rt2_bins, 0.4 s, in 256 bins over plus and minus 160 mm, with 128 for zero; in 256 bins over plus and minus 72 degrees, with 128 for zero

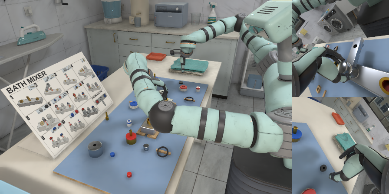R 541 -371 111, 0 0 -100, 31 -95 0, 33, tips 12 8 104, 12 70 106, 5 37 62. L 548 1 112, 0 0 -100, 56 83 0, 41, tips 14 -13 104, 21 -66 105, 5 -68 105. Base. Camera 264 759 587, 36 -79 -50, -92 -40 -3

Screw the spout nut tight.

0 128 128 128 128 128 128 151 128 128 128 128 128 128 128 128 128 127 127 128 128 128 145 108 128 128 128 128 128 128 128 129 128 128 128 128
